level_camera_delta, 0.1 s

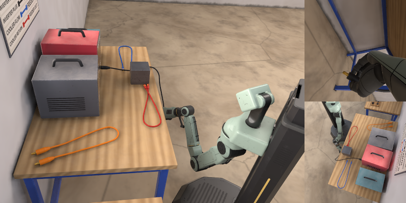R 188 1244 1412, -6 81 58, -99 -10 4, 16, tips 19 41 147, 30 76 149, 8 75 149, -14 51 68. Base. Camera 1725, 5 61 79, 100 -8 0

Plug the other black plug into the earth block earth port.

R510491489489501501485t502521492i499488496m499489496r500500500 B500500500
